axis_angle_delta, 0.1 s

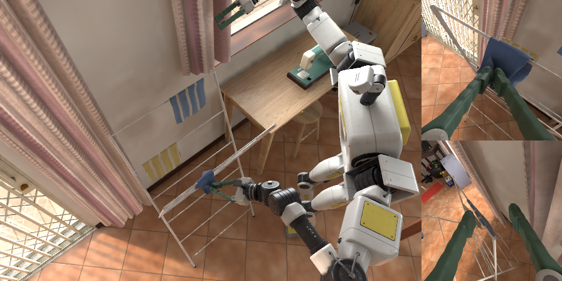R 663 -388 1520, 79 36 -50, 30 -93 -19, 60. L 627 310 1264, 86 -20 -47, -23 -97 -1, 2. Camera 554 772 2408, 8 -51 -85, -99 -10 -4

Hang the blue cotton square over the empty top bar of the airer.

right position: 0.0 0.0 0.0
left position: 0.0 0.0 0.0; rotation: -0.79 -0.61 -0.04 0.3; gripper: 0.0
